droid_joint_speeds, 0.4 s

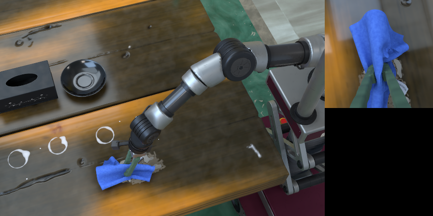R joints -82 74 23 53 -33 42 18, 13 761 783, -1 26 -96, 100 0 -1, 6. Torso joints 200. Camera -688 908 2354, 49 -19 -85, -32 -95 2

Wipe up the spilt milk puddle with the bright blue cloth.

[0.03, -0.06, -0.02, 0.15, -0.01, -0.08, 0.03, 0.93, 0.000]
